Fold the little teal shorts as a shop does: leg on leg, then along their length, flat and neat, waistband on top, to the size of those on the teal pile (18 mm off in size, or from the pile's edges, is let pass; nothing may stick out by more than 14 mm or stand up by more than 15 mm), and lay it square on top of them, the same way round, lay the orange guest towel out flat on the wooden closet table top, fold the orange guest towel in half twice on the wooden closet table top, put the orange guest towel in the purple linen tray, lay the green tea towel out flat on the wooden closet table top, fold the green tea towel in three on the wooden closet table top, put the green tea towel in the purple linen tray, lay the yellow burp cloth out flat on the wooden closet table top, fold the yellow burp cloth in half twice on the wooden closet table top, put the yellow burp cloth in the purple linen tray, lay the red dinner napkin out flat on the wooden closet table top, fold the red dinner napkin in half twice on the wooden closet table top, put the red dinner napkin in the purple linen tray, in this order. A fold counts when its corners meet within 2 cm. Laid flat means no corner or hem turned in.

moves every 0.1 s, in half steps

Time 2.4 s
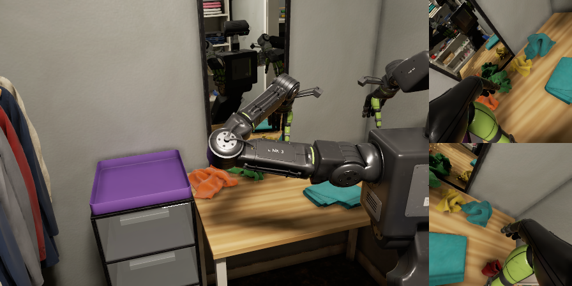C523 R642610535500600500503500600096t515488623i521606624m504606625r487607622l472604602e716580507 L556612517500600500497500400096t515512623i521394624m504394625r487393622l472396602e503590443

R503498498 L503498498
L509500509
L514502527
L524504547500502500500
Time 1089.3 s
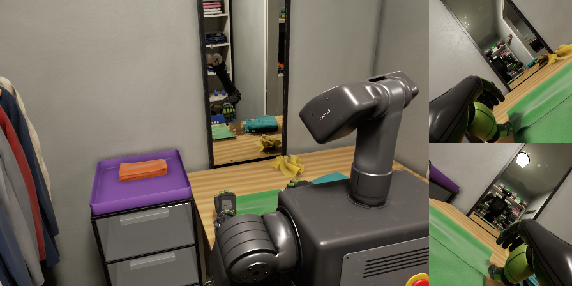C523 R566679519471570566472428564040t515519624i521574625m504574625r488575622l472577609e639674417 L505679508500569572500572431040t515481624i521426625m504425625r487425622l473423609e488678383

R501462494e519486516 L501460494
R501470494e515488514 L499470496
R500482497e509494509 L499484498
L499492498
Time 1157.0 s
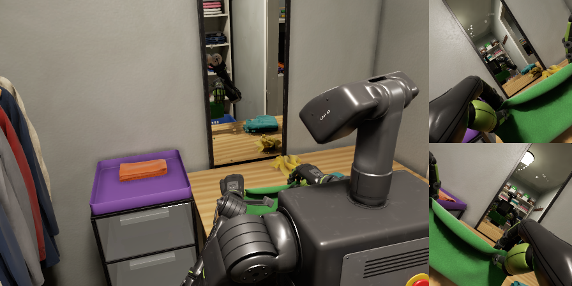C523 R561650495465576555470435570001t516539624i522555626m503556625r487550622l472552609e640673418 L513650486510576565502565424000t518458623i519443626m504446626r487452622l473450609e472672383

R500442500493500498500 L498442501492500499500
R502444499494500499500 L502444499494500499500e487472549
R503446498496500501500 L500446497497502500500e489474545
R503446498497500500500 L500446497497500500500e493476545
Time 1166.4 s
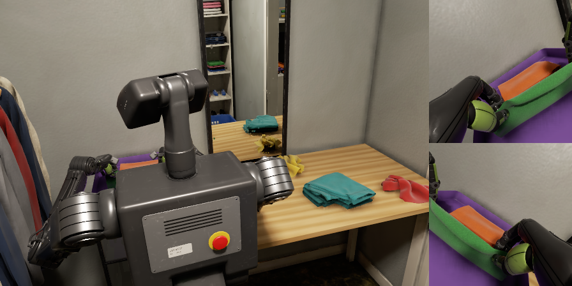C523 R439656548469590530465460585001t516539624i522555626m503556625r487550621l472552609e526655483 L391656537515590540506540408000t518458623i519443626m504446626r487452622l473450609e375655427

R506518481 L506518481494500499500
R504518482497500500500e509506496 L505518484
R505520484496500501500 L507520482497500500500
R504520485 L507520485497500500500
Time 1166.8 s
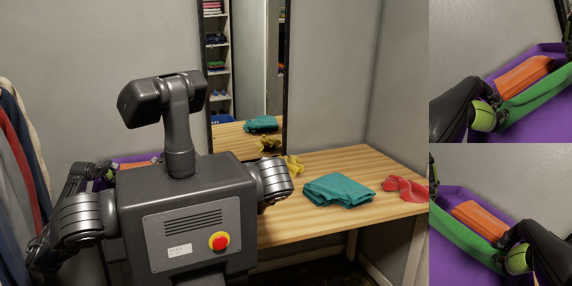C523 R439660545470591528465462586001t516539624i522555626m503556625r487550621l472552609e527657482 L392660534515591538506537407000t518458623i519443626m504446626r487452622l473450609e375656425

R504518485497500500500 L506516488497500500500
R503516488496500498500 L505516489497500500500
R505516489 L503516488497500500500
R504516492497500500500 L503514490497500500500
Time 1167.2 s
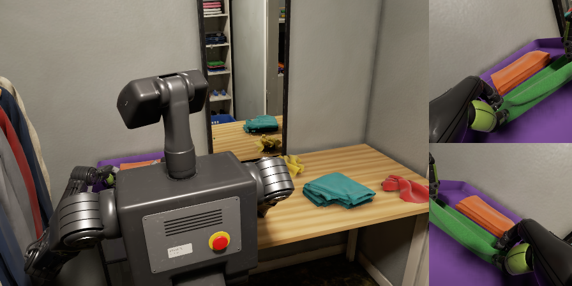C523 R440665543470592525465465587001t516539624i522554626m503556625r487550621l472552609e528659481 L392664532516592536506535407000t518458623i519443626m504446626r487452622l473450609e375658423

R504514492497500500500 L502514493496500498500
R505512494497500500500 L502512493
R504512495497500500500 L502512493497500500500
R502508496 L501508494
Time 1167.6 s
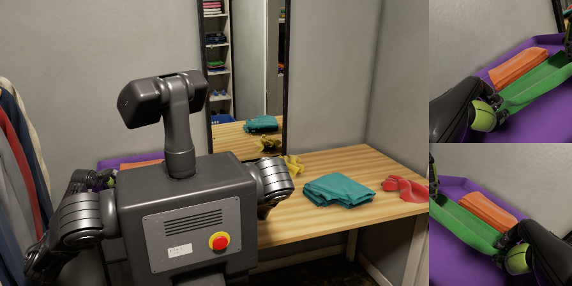C523 R440668541471593523465467588001t516539624i522554626m503556625r487550621l472552609e529660479 L393667531517593534507533406000t519458623i519443626m504446626r487452622l473450609e375659421

R502506496497500500500 L500506497497500500500
hold
hold
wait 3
L503496498
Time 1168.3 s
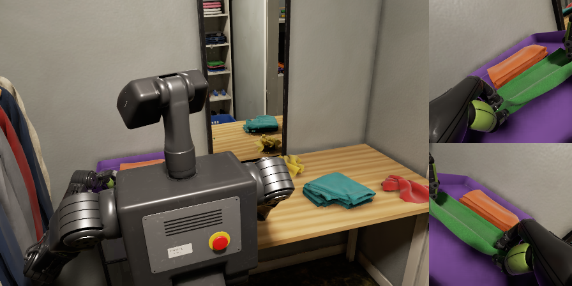C523 R440669541471593522465468588001t516539624i522554626m503556625r487550621l472552609e529660479 L393668530517593533507532406000t518458623i519443626m504446626r487452622l473450609e375659421

hold
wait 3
R502498496 L502498496
R502500493 L502498493498500501500
R503500490 L504498492
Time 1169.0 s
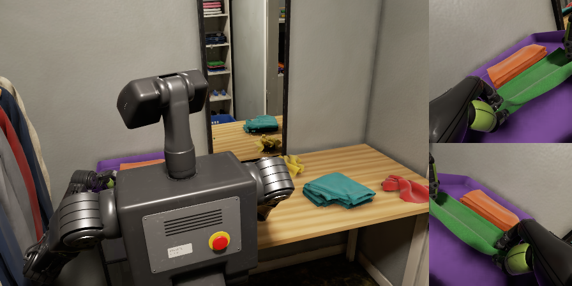C523 R440669540471593522465468588001t516539624i522554626m503556625r487550622l472552609e529660479 L393669530517593532507532405000t518458623i519443626m504446626r487452622l473450609e375659421

R504498492497500500500 L504498492
R504498492 L504500492497500500500
R504498495 L502500493
R504502495497500500500 L502498493497500500500t501470485i500523490
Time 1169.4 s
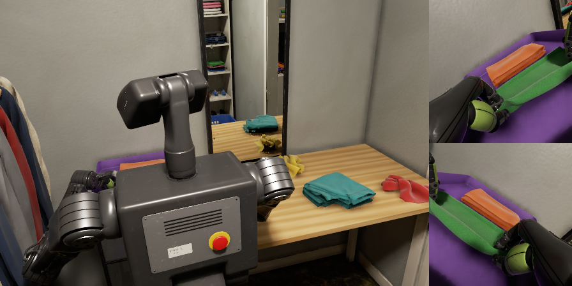C523 R441669539471593521465469588001t516539624i522554626m503556625r487550622l472552609e529661479 L393669528517594531507530405000t518458623i519443626m504446626r487452622l473450609e374659420

R504500495t500512496i499493497m501497499r500502500l500502500 L502500493497500500500t500478490i501518493m500507496r500498500l500498500
R505500496494500499500t499503499i499500499m501501500r500507500l500506500 L501500494496500498500t498494497i501506497m500500498r500493500l499494500
R506500495t499497500i499504500m500503500r501508500l500509500 L499500496494500499500t496506501i499499499m500495500r501494498l501492500
R505498496494500499500t499493500i499507500m500505500r501508500 L500498497494500499500t494508501i498497499m500494500r500493500l500491500
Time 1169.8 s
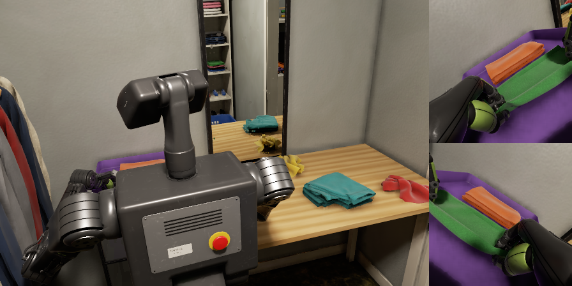C523 R441670538472594518464473589005t516537624i521557625m504558625r488557621l472559609e529660479 L393669527518594528507527404004t518462624i521442626m504443625r488446621l473444609e374658420

R505500496t499492500i500507499m500506500r500507500l500507500 L502498496494500499500t494511501i499495499m500493500r500491500
R505496496494500499500t499493500i500506500m500505500r500506500l500506500 L502496496494500499500t496510501i500494500m500494500r500491501l499492500
R505498494494500499500i500504500m500504500r500506500l500506500 L502496493494500499500t500506500i500494500m500495500r500492500l500493500
R505496494494500499500t500495500i500505500m500505500r500507500l500507500 L501498492494500499500t501504500i500494500m500495500r500493500l500492500
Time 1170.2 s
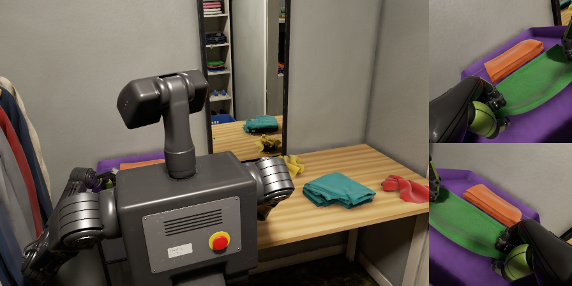C523 R442670537473595514464477590020t515529624i521564625m504564625r488564621l472566609e529660479 L393669526518595524507523403022t514472624i521435625m504435625r488436621l473434609e373657421

R504496492493498498500i500504500 L502498493494500499500t501502500i500496500m500496500r500495500l500494500
R504494492493500498500t500494500i500505500m500506500r500505500l500506500 L502496493493500498500t501504500i500495500m500495500r500494500l500494500
R504496492493500500500i500504500r500504500 L504496492493500498500t500504500m500496500l500495500
R504498492493500500500t500495500i500505500m500505500r500505500l500505500 L501498492494500499500t500505500i500495500m500495500r500495500l500495500
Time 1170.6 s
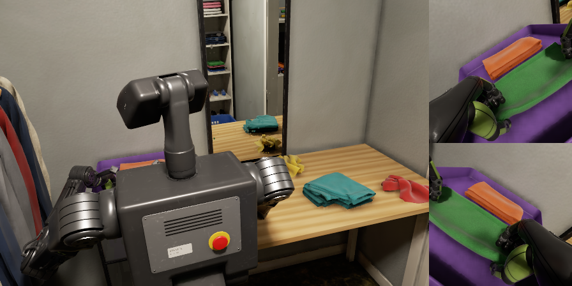C523 R442670536473596509464482591032t515524624i521570625m504570625r488571621l472573609e528659480 L393669525520596519508518402031t515476624i521430625m504430625r488429621l473427609e373657422

R504498492494500499500r500503500l500503500 L502496493494500499500m500497500
R502496493496500498500t500497500i500503500m500503500r500503500l500503500 L502496493t500503500i500497500m500497500r500497500l500497500
R504496495 L502496493
R504496495t500498500 L502496493498500501500t500502500i500499500
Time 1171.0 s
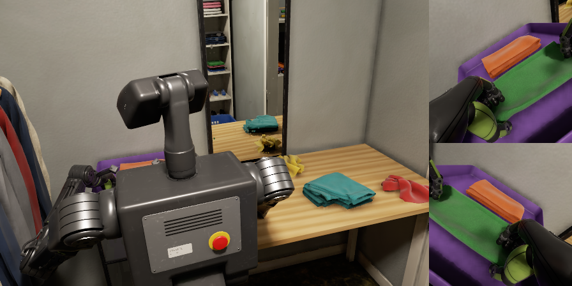C523 R443670534475597506464485592038t515520624i521574625m504574625r488574621l472576609e528659480 L393669523520596517508516402038t515479624i521426625m504426625r488426622l473424609e373656422

R502496493 L502494493i500499500r500499500
R504496495
hold
hold
hold
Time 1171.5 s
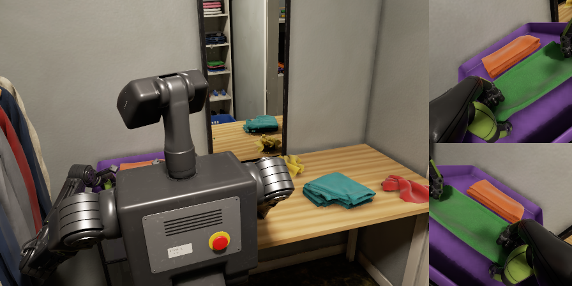C523 R443669534475597506464485592039t515519624i521574625m504574625r488575621l472576609e528659480 L393669523520597517508515401040t514480624i521426625m504426625r488425622l473424609e372656422

R502490499 L503490498
R502482499 L503480498
R502472499 L502472499
R502468499 L500466500
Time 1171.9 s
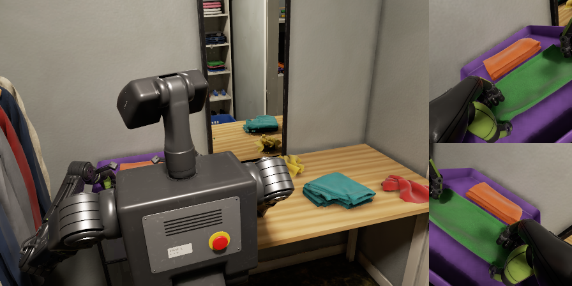C523 R443665534475597506464484592039t515519624i521574625m504574625r488575621l472576609e528658481 L393665523520597517508515401040t514480624i521426625m504426625r488425622l473424609e372655423

R502464499 L500462500
R503462498501500502500 L502460499503500500500
R503460498503500500500 L503460498
R503460498503500500500 L504460495503500500500
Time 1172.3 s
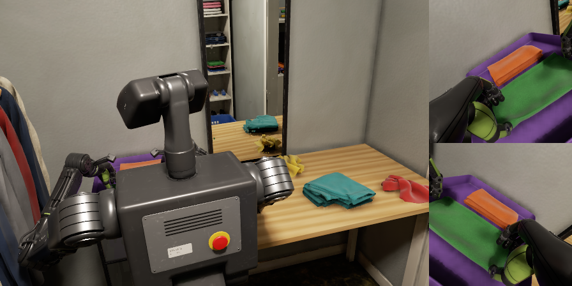C523 R443657534474596507464483592039t515519624i521574625m504574625r488575621l472576609e526655484 L393657523520596518508517402040t514480624i521426625m504426625r488425622l473424609e371652425

R500460497504500502500 L504460495503500500500
R501462494 L502460496503500500500
R501468494503500500500e498482514 L502466496503500500500
R502476496e501486512 L504476495
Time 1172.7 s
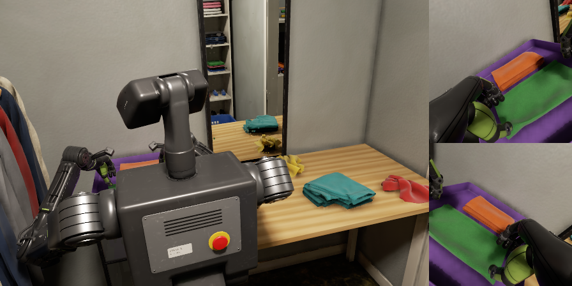C523 R443651533474596509464481591039t515519624i521574625m504574625r488575621l472576609e525652486 L393650522519596520508519402040t514480624i521426625m504426625r488425622l473424609e369650427

R503486498 L503486498
hold
R503498498 L503498498
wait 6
B500498500
